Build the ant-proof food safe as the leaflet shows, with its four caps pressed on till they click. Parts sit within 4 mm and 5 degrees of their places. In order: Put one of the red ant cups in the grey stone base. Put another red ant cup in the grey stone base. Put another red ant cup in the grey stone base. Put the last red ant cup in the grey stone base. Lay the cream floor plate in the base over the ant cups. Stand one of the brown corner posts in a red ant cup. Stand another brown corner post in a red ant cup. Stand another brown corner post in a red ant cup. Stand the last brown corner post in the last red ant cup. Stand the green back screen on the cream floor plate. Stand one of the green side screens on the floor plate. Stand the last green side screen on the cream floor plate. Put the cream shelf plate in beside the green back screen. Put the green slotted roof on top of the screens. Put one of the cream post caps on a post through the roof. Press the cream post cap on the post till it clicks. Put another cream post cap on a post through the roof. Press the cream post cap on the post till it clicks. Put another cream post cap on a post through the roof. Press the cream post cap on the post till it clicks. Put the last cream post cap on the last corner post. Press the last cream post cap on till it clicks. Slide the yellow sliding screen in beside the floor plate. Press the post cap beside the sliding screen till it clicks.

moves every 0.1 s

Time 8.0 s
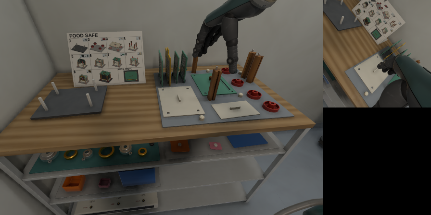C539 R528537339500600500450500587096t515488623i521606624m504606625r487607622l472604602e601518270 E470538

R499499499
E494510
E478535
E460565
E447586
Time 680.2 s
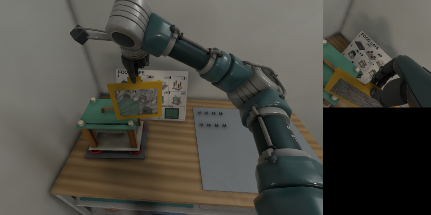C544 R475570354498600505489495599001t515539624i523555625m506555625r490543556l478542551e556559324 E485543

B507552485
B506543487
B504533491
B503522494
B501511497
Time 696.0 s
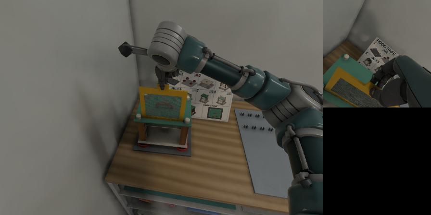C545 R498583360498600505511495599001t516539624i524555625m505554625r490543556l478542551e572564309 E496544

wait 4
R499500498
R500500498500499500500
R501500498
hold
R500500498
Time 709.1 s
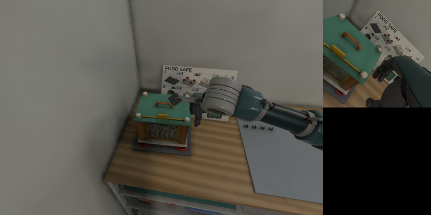C545 R527606342500600503502497600042t515519624i523575625m507576625r490540566l479539559e603571284 E496544

R533496477499497500500t500493500i500507500m500507500
R533495478498497500500t500498500i500502500m500501500
R533494477498496500500t500493500i500507500m500506500
R533493477499496500500t500498500i500502500m500501500
R533493476499497500500t500493500i500506500m500507500
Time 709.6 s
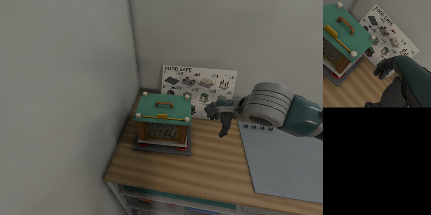C545 R545603330500600501496499600056t515511624i523583625m507582625r490540566l479539559e616565262 E496544

R531494477499497500500t500498500i500501500m500502500
R527496481499497500500t500493500i500506500m500507500
R521497485t500498500i500502500m500502500
R515498490500498500500t500493500i500507500m500507500
R508498494t500490500i500510500m500510500
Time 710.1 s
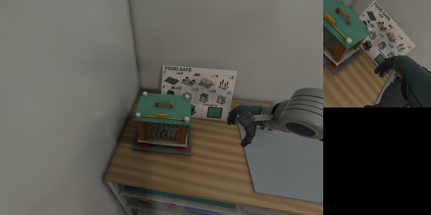C545 R558602322500600501491499600072t515504625i523590625m507591625r490540566l479539559e621558242 E496544

R503498497t501485499i500513500m500515500
Rt501487498i500510500m500514500
Ri500506500
R499500499t500496499i500504499
hold
hold
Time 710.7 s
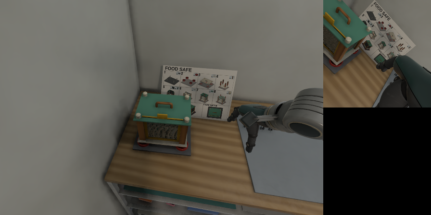C545 R559601322500600501491499600096t515488623i524603625m507606625r490540566l479539559e621557240 E496544

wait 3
E499502
E497507
E496510
hold
hold
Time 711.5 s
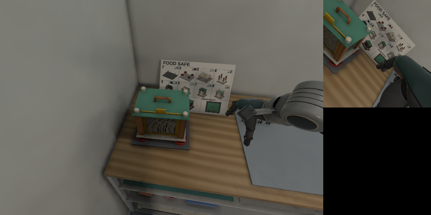C547 R557601323500600501489499599096t515488623i524604625m507607625r490540566l479539559e621556242 E496546

hold
hold
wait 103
R493500504500501500500t500505502i500499501m499498500
R487502510500502500500t500508502i500495501m499493500
R479503517500503500500t500509502i500489501m500488500
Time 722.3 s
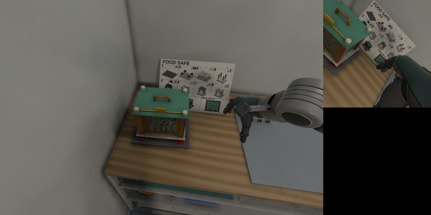C547 R556601324500600501490499600096t515490624i523603625m506605625r490540566l479539559e620558247 E495546

R474503521500504499500t500509500i500488500m500488500
R470503524500505499500t500511500i500491500m500488500e487514548
R470503525500505500500t500509500i500491500m500488500
R470502525500505500500t500511500i500490500m500488500
R470503524500505500500t500510500i500491500m500488500
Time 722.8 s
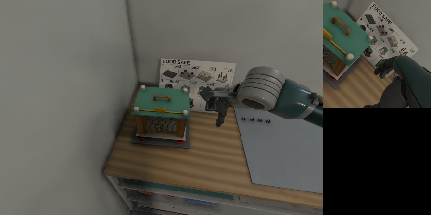C547 R542602337500600500499500600062t515507625i523584626m506584625r490540566l479539559e613565270 E495546

R471503524500505500500t500509500i500490500m500488500
R472503524500505500500t500502500i500495500m500495500
R476503521t500502500i500494500m500495500
R480505518501502499500t500503500i500493500m500495500
R484507514501502500500t500504500
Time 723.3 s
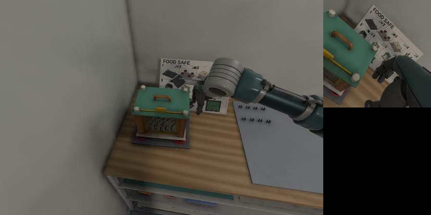C547 R530604348500600499505501600044t515514625i523574626m506573626r490540566l479539559e602569287 E495546

R485509512t500505500i500493500m500494500
R485510511t500505500i500493500m500495500
R485511511t500506500i500493500m500494500
R487511509t500506500i500492500m500494500
R490511506t500506499i500493499m500494499
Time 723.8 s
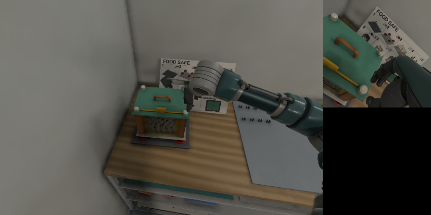C547 R523610355500600500506500600024t515523625i523562626m506563626r490540566l479539559e595573293 E495546

R495511501t500506499i500492499m500494499
R499511499t500506500i500493500m500495500
R500510498i500495500m500496500
R499509499t500504500i500495499m500496500
R498505499t500506500i500497499m500495500
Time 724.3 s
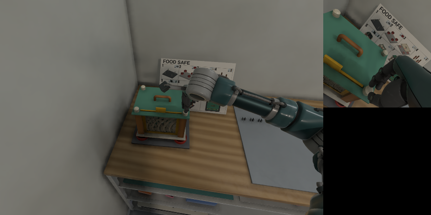C547 R522615356500600500507500600008t516531625i524552625m506555625r490540566l479539559e594575293 E495546

Rt499506500
Rt499505500m500497500
Rt500506500
R500500499t500506500
R500501499t500506500
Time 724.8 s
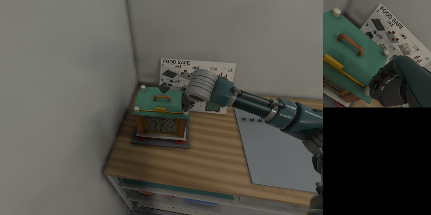C547 R522616356500600500506500600000t515539625i524550625m506551625r490540566l479539559e594576293 E495546

R500503499t500505498i499498499m500498499r500500499
R500504499t501513495i498494498m500494497r500500497l500500498
R500504499t503522490i497489496m499489494l501500497
R500504499t504527487i497487494m498487493r500500497
R500503498m498488493r500500497l501501497
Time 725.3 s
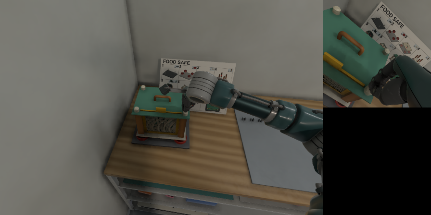C547 R522618356500600500507500600000t516544624i524549625m507549624r490540563l479539557e594576293 E495546

R499503498r500500497
R499503498t502523488i494491496m497490494r500500497l500500498
R498504499t502524488m497489494r500500497l500500498
R499504499i494490495l500500498
R499504499i495487494r500501497l500501498
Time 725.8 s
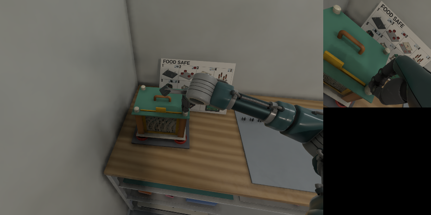C547 R522619356500600500507500600000t516545623i524550625m508548624r490540559l479540553e594577293 E495546

Rt502522489i496488494m497490494
Rt502523489i497487494l500501499
Rt502521490r499501499l500501499
Rt502517492i498489495m499493495r499502500l500501500
R500504499t502518492m499492496
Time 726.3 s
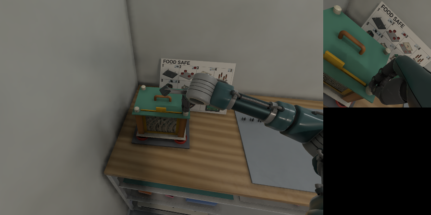C547 R522619357499600500506500600000t515545623i523550625m506548624r490541557l478541551e595577293 E495546

Rt502519491i497488495m499492495r500501500
R500505499t503520491m500491495
R500506500t503520490i497487494
R500507500t503520490i496487494
R500508500t503520489i495487494m502494496r500501499
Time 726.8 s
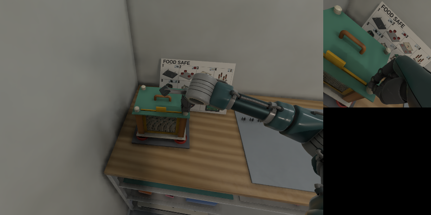C547 R522619357499600500506500600000t515548622i525549625m503544622r490542557l478542552e595577294 E495546

Rl500500499
Rt503520490
hold
R502507501t504519490i497487494
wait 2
R502505501
R501503501
